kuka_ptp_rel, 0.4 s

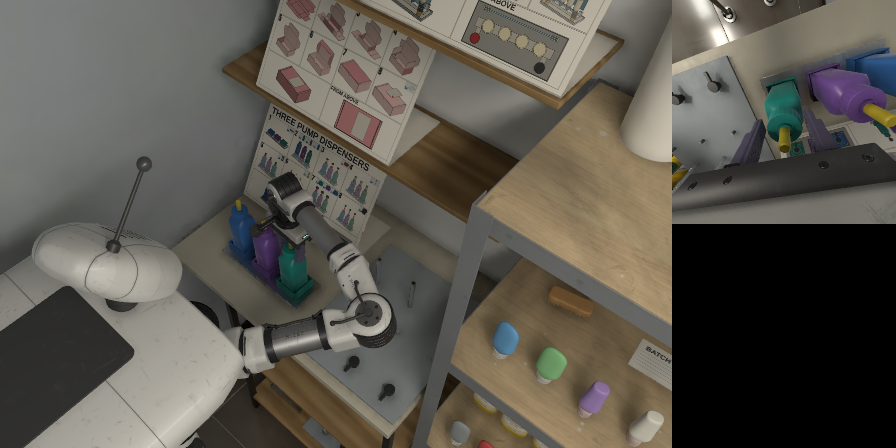R joints 47 100 -78 123 -75 94 82, 616 109 175, 0 0 -100, 7 100 0, 54. Torso joints 591. Base. Camera 6 -603 1423, 46 43 -78, 67 -74 -1

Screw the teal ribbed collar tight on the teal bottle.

PTP_REL {A1 -0.52, A2 -2.87, A3 1.58, A4 0.20, A5 -1.81, A6 2.71, A7 -44.19}
